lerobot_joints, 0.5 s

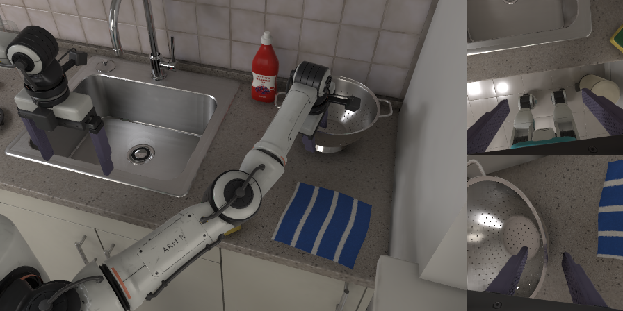R joints 91 35 -61 27 -117 80 -88, 697 -503 1006, 38 -9 -92, -90 21 -39, 60. L joints 122 3 -90 84 -58 95 -97, 368 -59 1116, 0 0 -100, 0 -100 0, 128. Torso joints 348. Camera -109 -549 1760, 65 21 -73, 30 -95 -1
{"right_j1.pos": 90.5, "right_j2.pos": 35.2, "right_j3.pos": -61.2, "right_j4.pos": 26.9, "right_j5.pos": -116.7, "right_j6.pos": 80.0, "right_j7.pos": -88.4, "right_grip.pos": 47, "left_j1.pos": 122.3, "left_j2.pos": 2.5, "left_j3.pos": -89.9, "left_j4.pos": 83.6, "left_j5.pos": -58.0, "left_j6.pos": 94.8, "left_j7.pos": -97.4, "left_grip.pos": 100, "t1.pos": 347.9}

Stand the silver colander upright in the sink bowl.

{"right_j1.pos": 90.5, "right_j2.pos": 35.1, "right_j3.pos": -61.3, "right_j4.pos": 26.8, "right_j5.pos": -116.7, "right_j6.pos": 79.8, "right_j7.pos": -88.4, "right_grip.pos": 16, "left_j1.pos": 122.3, "left_j2.pos": 2.5, "left_j3.pos": -89.9, "left_j4.pos": 83.6, "left_j5.pos": -58.0, "left_j6.pos": 94.9, "left_j7.pos": -97.5, "left_grip.pos": 100, "t1.pos": 347.9}
